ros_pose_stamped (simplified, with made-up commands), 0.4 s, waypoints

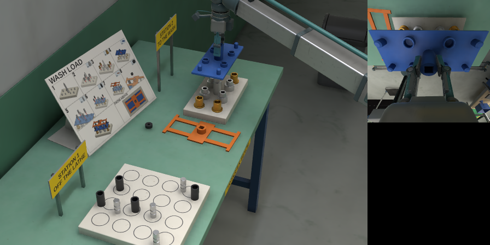R 834 -448 193, 0 0 -100, -4 -100 0, 33. Base. Camera 464 1264 1138, 23 -77 -59, -96 -28 0
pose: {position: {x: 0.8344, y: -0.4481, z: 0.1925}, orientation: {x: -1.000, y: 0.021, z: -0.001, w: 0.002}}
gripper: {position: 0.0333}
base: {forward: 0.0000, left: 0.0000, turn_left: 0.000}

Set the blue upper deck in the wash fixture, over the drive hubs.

pose: {position: {x: 0.8346, y: -0.4483, z: 0.1556}, orientation: {x: -1.000, y: 0.021, z: -0.001, w: 0.002}}
gripper: {position: 0.0005}
base: {forward: 0.0000, left: -0.0003, turn_left: 0.000}
